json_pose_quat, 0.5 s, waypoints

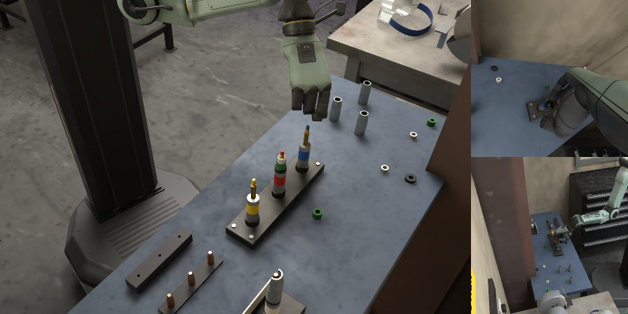R 558 236 148, -1 5 -100, 88 -48 -3, 8, tips 23 36 128, 24 74 131, 8 54 76, -14 51 67. Base. Camera 1077 -351 767, -57 43 -70, 60 80 0
{"arm": {"position": [0.558, 0.236, 0.148], "rotation": [0.022, -0.861, -0.508, -0.008], "gripper": 0.008, "thumb": [0.023, 0.036, 0.128], "index": [0.024, 0.074, 0.131], "middle": [0.008, 0.054, 0.076], "ring": [-0.014, 0.051, 0.067]}, "base": [0.000, 0.000, 0.000]}

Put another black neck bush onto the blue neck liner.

{"arm": {"position": [0.589, 0.200, 0.154], "rotation": [0.021, -0.860, -0.510, -0.010], "gripper": 0.000, "thumb": [0.023, 0.042, 0.127], "index": [0.025, 0.068, 0.128], "ring": [-0.013, 0.051, 0.068]}}
